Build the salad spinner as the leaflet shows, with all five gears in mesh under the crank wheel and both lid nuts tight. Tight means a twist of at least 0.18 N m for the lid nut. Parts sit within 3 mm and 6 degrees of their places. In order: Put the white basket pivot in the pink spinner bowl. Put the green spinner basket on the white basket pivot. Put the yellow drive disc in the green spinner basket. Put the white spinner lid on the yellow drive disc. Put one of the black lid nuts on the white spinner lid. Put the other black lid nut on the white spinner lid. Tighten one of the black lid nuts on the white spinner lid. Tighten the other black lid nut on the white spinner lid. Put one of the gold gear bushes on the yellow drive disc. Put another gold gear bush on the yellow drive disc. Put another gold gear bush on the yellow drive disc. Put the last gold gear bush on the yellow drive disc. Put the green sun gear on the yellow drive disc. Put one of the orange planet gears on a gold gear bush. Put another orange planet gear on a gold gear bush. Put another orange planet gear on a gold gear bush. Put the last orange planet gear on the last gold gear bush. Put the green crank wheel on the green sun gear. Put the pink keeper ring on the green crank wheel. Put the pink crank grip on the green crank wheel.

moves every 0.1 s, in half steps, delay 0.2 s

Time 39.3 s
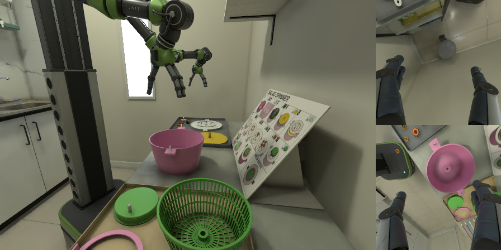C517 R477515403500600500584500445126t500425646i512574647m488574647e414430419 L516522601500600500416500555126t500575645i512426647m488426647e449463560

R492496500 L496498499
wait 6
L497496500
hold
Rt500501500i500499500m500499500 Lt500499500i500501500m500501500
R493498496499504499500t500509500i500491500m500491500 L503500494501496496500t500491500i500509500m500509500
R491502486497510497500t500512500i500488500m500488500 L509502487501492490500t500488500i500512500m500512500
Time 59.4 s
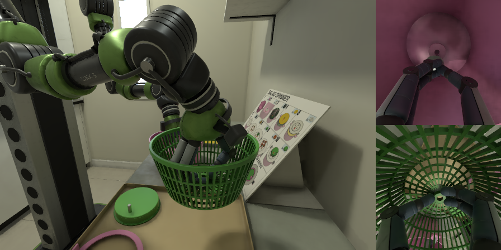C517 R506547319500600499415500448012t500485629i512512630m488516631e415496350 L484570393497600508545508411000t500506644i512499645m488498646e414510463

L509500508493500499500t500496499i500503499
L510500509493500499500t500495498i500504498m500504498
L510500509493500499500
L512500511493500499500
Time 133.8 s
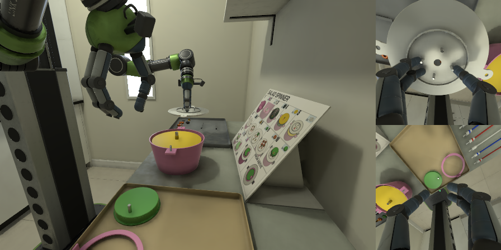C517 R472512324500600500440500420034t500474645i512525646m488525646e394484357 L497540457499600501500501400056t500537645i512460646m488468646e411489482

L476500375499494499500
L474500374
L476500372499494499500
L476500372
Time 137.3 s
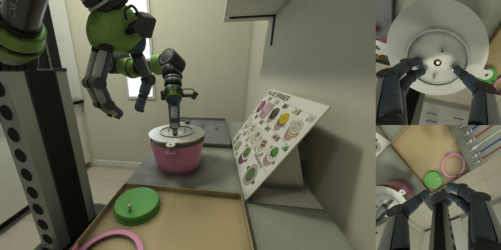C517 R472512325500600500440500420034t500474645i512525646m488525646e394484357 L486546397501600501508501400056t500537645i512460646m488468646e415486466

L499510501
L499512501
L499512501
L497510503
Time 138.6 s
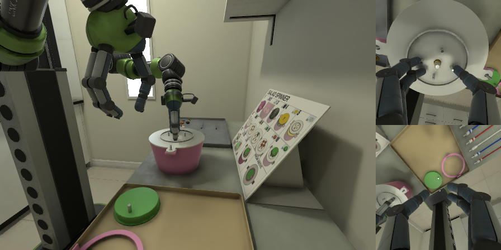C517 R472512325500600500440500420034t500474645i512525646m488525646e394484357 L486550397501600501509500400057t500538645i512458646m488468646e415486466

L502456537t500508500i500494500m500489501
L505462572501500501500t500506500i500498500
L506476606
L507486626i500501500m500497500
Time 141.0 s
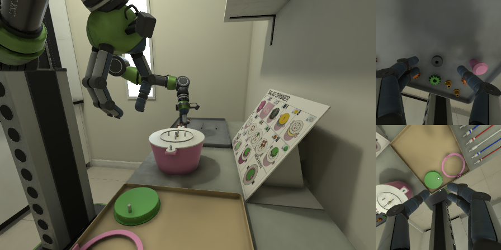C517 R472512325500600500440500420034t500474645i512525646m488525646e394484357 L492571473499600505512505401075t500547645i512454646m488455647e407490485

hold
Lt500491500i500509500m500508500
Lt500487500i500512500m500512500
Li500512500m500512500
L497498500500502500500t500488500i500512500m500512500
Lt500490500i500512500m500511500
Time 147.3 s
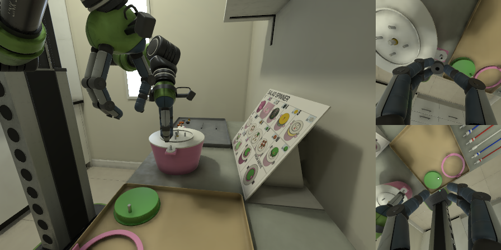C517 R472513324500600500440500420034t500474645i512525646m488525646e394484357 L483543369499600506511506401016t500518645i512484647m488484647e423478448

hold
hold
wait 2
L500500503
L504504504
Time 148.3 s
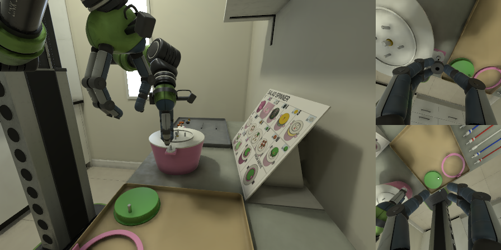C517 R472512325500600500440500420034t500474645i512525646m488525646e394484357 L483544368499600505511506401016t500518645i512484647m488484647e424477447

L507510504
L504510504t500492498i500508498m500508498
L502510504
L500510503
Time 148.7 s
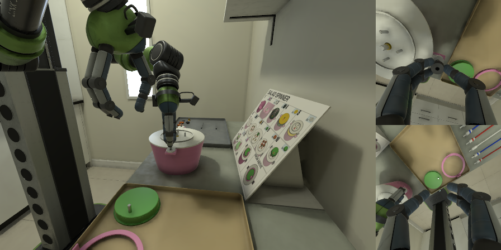C517 R472512324500600500440500420034t500474645i512525646m488525646e394484357 L485546368499600505511505401016t500518645i512484647m488484647e425476446

L499510501
L499510501
L499510501
L499510501
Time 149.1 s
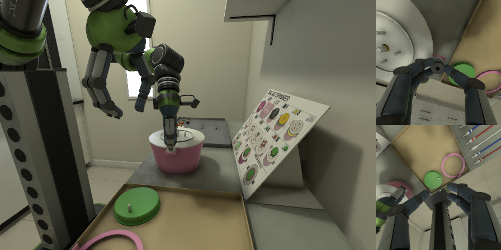C517 R472512325500600500440500420034t500474645i512525646m488525646e393484357 L485548368499600505511506401016t500518645i512484647m488484647e426476446

hold
L499498501
hold
hold
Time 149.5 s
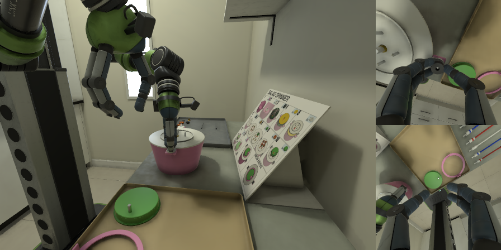C517 R472512325500600500440500420034t500474645i512525646m488525646e393484357 L486549368499600505511505401016t500518645i512484647m488484647e426475445

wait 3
Lt500493497i500507497m500507497
Lt500496499i500504499m500504499
Lt500501500i500499500m500499500
Lt500502500i500498500m500498500
L499496501t500503500i500497500m500497500
L499478504t500504500i500497500m500497500
L499458513t500506500i500493500m500492500
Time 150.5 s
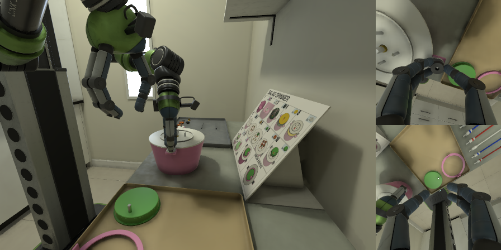C517 R472512325500600500440500420034t500474645i512525646m488525646e394484357 L486549368499600505511505401019t500519645i512482647m488482647e426475445

L501458550500502500500m500494499
L503470592i500496499m500496499
L504486626500504500500
L508494640500504500500
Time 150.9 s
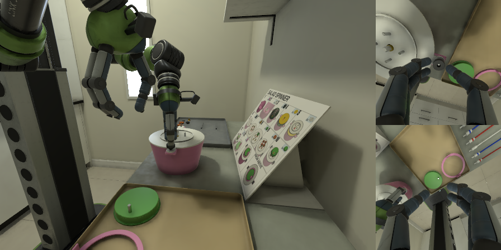C517 R472513324500600500440500420034t500474645i512525646m488525646e394484357 L486544370500600505511505401030t500524645i512477647m488476647e425477447

L507498644500504500500
L508500645501504501500
L507500644501504501500
L508500645501504501500
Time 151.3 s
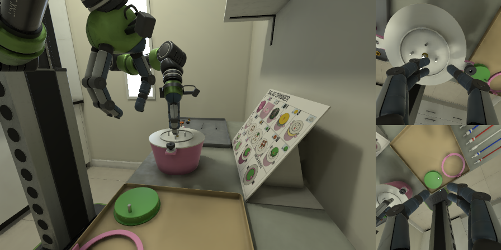C517 R472512325500600500440500420034t500474645i512525646m488525646e393484357 L487543391500600505509505400033t500525645i512475646m488475646e419484461

L508500645500506500500
L507500647
L507500647503504500500
L507502644503504500500
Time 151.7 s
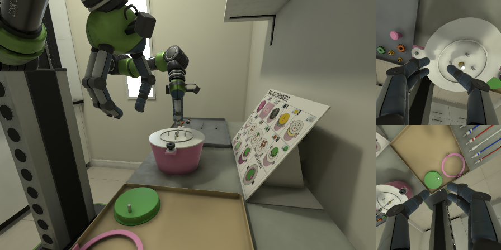C517 R472512325500600500440500420034t500474645i512525646m488525646e394484357 L489543415500600505506505400033t500525645i512475646m488475646e412488472

L507508644503504500500
L508516643501506501500
L508524643
L507532641501504501500
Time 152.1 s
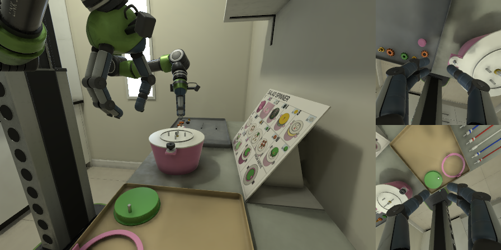C517 R472512325500600500440500420034t500474645i512525646m488525646e394484357 L490543439500600505504505400033t500525645i512475646m488475646e407490479

L507536641501504499500
L508536640501504499500
L508536640501504499500
L508536640503504500500
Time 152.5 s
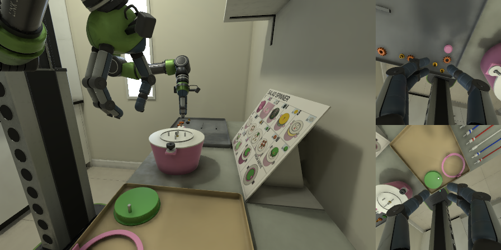C517 R472512325500600500440500420034t500474645i512525646m488525646e394484357 L492548463500600505501505400033t500525645i512475646m488475646e405490483

L508536640503504500500
L508536640503504500500
L508534640501506501500
L505534640
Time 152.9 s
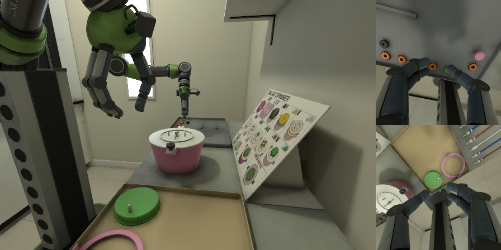C517 R472512325500600500440500420034t500474645i512525646m488525646e394484357 L493554486500600505499505400033t500525645i512475646m488475646e408490487

L505534640500504500500
L505536637501504499500
L506540624501504499500
L505546605503504500500
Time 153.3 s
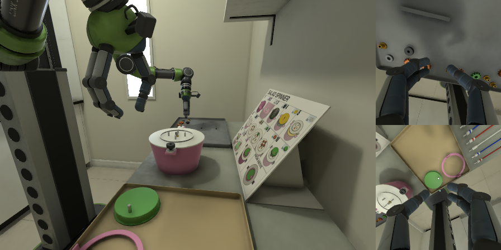C517 R472512325500600500440500420034t500474645i512525646m488525646e394484357 L495560509500600505496505400033t500525645i512475646m488475646e416487494

L502546569
L500542535
L499528513
hold
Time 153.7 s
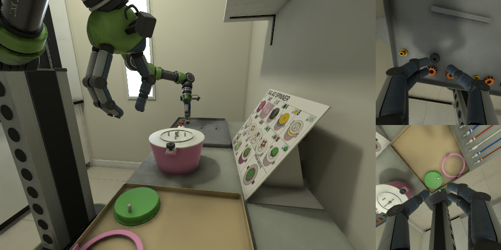C517 R472512325500600499440500420034t500474645i512525646m488525646e394484357 L496568527500600505494505400033t500525645i512475646m488475646e425483503

L497504500
R499500501500498500500
R502508515500492500500
R507518534500484500500
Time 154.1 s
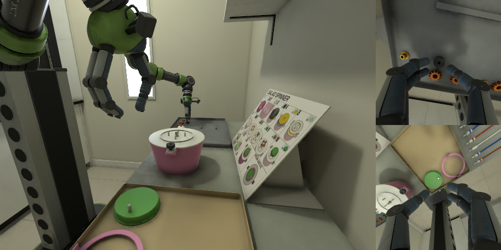C517 R472512325500600499440500420034t500474645i512525646m488525646e394484357 L496572529500600505494505400033t500525645i512475646m488475646e428481505

R514534556499474501500
R519544574499464501500
R521552587497458500500
R523554591497454500500
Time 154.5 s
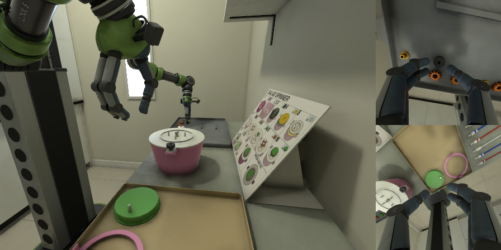C517 R474515329500600499446499416034t500474645i512525646m488525646e394485358 L496572529500600506494506400033t500525645i512475646m488475646e427481504

R523554591497454500500
R522550585497452500500
R521548581497452500500
R520544575499452501500
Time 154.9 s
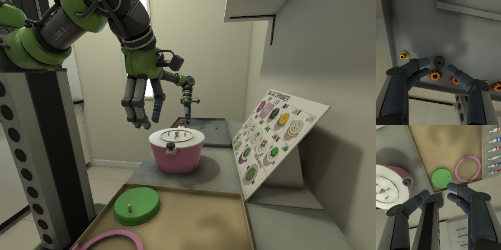C517 R478524344499600497469497405034t500474645i512525646m488525646e395485363 L496572529500600506494506400033t500525645i512475646m488475646e427482504

R519544574499452501500 L499498499
R519542571499454499500
R516540569499454499500
R516538563499458499500
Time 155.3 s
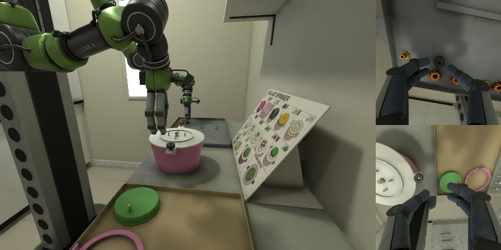C517 R482532357499600495496495400034t500474645i512525646m488525646e398484366 L496572529500600506494506400033t500525645i512475646m488475646e427482504

R511536548500468500500
R506534532500478500500
R502524515
R500514506
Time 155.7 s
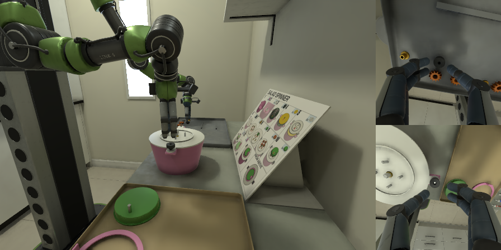C517 R485539368501600494520494402034t500474645i512525646m488525646e402483370 L496572529500600506494506400033t500525645i512475646m488475646e427481504

hold
hold
hold
hold
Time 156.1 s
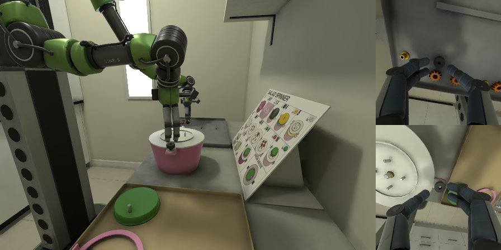C517 R485542370501600494525494403034t500474645i512525646m488525646e403483370 L496572529500600506494506400033t500525645i512475646m488475646e427482504

hold
R496500496 L497498497
R497500494 L498498496
hold
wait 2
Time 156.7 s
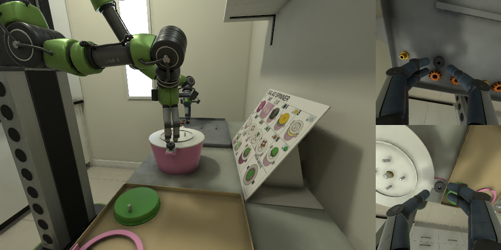C517 R485542370501600494525494403034t500474645i512525646m488525646e403483370 L496572529500600506494506400033t500525645i512475646m488475646e427482504

hold
R496514496 L498510496
R494530495 L498522493
R494536495 L498528493
R496532496 L498524496
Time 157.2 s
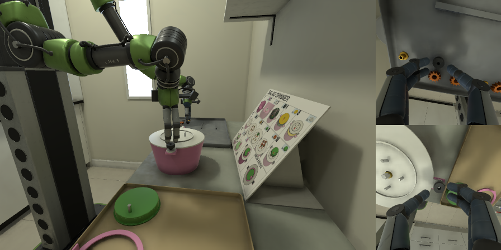C517 R485544369501600494525494403034t500474645i512525646m488525646e403483370 L496573528500600505494505400033t500525645i512475646m488475646e428481504

R497520497 L497516497
hold
hold
R497500500
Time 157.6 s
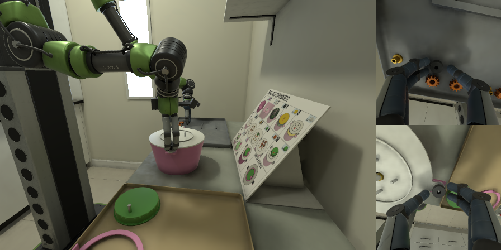C517 R485549369501600494525494403034t500474645i512525646m488525646e403482370 L496577528500600506494506400033t500525645i512475646m488475646e430480505

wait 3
L499498501t500496500i500504500m500504500
hold
L500498503t500496500i500504500m500504500
L499498501t500496500i500504500m500504500
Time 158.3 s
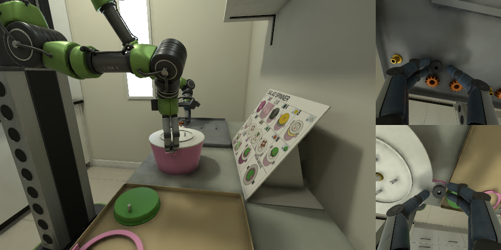C517 R485549369501600494525494403034t500474645i512525646m488525646e403482370 L496577528500600505494505400032t500525645i512476646m488476646e430480505

Lt500496500i500504500m500504500
Lt500496500i500504500m500504500
Lt500496500i500504500m500504500
Lt500501500i500501500m500504500
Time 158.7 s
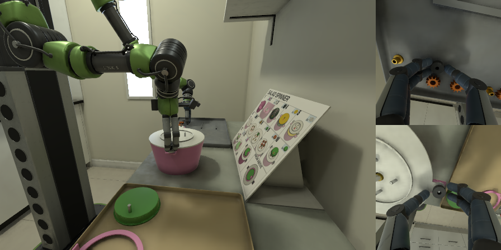C517 R485549369501600494525494403034t500474645i512525646m488525646e403482370 L496577528500600505494505400022t500520645i512481646m488481646e430480506

Lt500498500m500501500
Lt500495498i500503499m500503499
Lt500491497i500506498m500504498
L499496499m500506498
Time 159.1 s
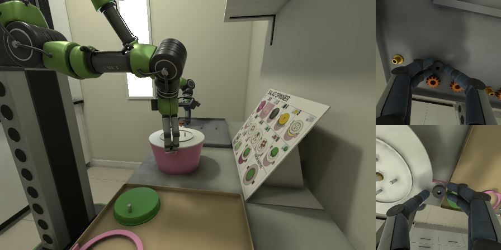C517 R485549369501600494525494403034t500474645i512525646m488525646e403482370 L496577528500600505494506400019t500519646i512482647m488483647e430480506

L499478499t500492497i500507498
L498458496m500507498
L496436483500496500500
L494424462500492500500
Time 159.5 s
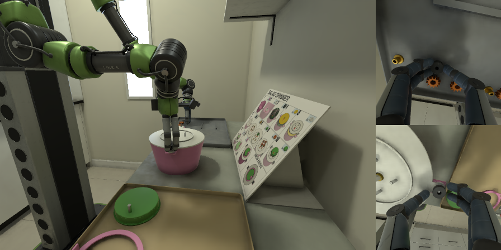C517 R485549369501600494525494403034t500474645i512525646m488525646e403482370 L497577528500600506494506400017t500517645i512482646m488483646e430480506

L491428430500484500500
L488442397500478500500
L487454377500472500500
L487460366499470499500
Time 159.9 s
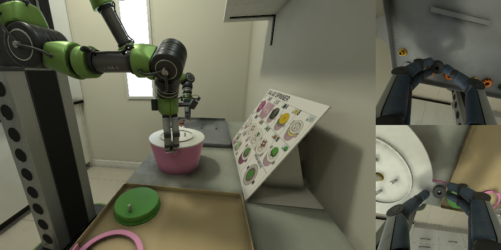C517 R485549369501600494525494403034t500474645i512525646m488525646e403482370 L496566523500600506498506400017t500517645i512483646m488483646e422484500

L487460366499470499500
L487460366497470500500
L487460366497470500500
L487462366497470500500
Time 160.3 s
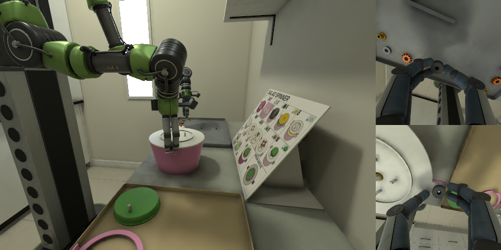C517 R485549369501600494525494403034t500474645i512525646m488525646e404482370 L495559503499600506514506401017t500517645i512483646m488483646e411489490

L487462366499470499500
L488462367499470499500
L488462367499470499500
L488462367499470499500
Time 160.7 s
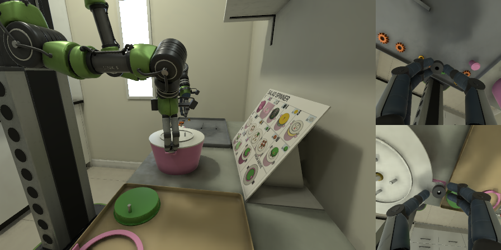C517 R485549369501600494525494403034t500474645i512525646m488525646e404482370 L493552481498600506531506405017t500517645i512483646m488483646e403491485

L487462369497470500500
L487464366497470500500
L487466366497470500500
L487472366499470499500
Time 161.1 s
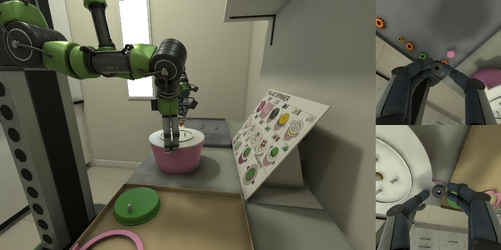C517 R485549369501600494525494403034t500474645i512525646m488525646e404482370 L491546459497600506547506412017t500517645i512483646m488483646e399491483

L488478370499470499500
L489486382499472499500
L490500410499478499500
L493510442
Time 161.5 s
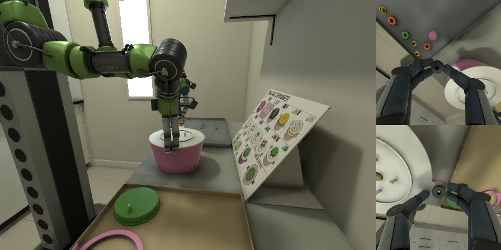C517 R485549369501600494525494403034t500474645i512525646m488525646e404482370 L490542437497600505561506421017t500517645i512483646m488483646e401491480

L494514471499494501500
hold
hold
hold
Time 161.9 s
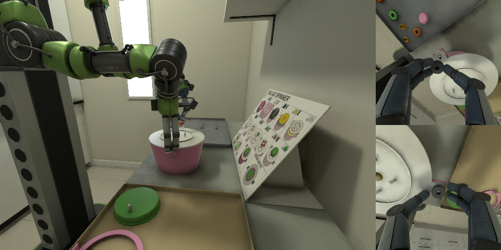C517 R485549369501600495525494403034t500474645i512525646m488525646e403482370 L489543424496600504569506428017t500517645i512483646m488483646e403490477

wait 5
L497500503
hold
hold
hold
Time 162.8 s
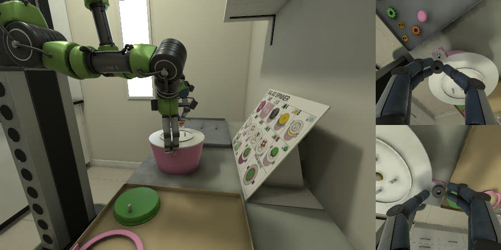C517 R485549369501600495525494403034t500474645i512525646m488525646e403482370 L489543424496600504569506428017t500517645i512483646m488483646e403490477

hold
L503502503
L506504505t500494498i500508497
L507506507
L508506510
L508508510
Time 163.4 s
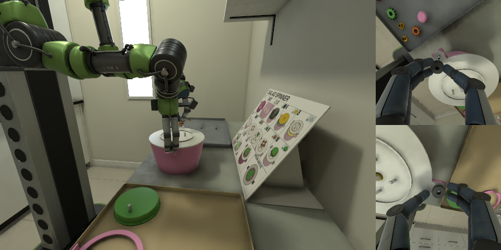C517 R485549369501600495525494403034t500474645i512525646m488525646e403482370 L489544424496600504569506428017t500517645i512483646m488483646e403490477

L506510508
L504512504
L503512503
L501510501
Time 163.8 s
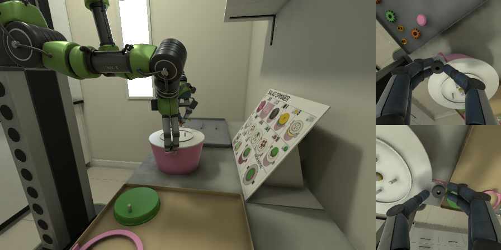C517 R485549369501600494525494403034t500474645i512525646m488525646e403482370 L491545426496600504569506428017t500518645i512483646m488484646e404490477

L499512501
L497512500
L497512500
L497512500
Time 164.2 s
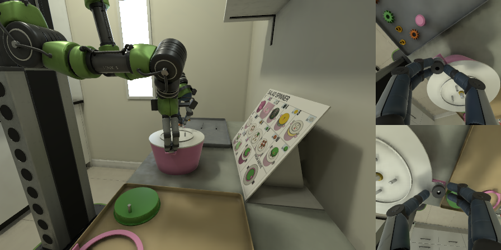C517 R485549369501600494525494403034t500474645i512525646m488525646e403482370 L491547426496600504569506428017t500518645i512483646m488484646e405490477

L499508501
hold
L499502501t500493498i500506498
hold
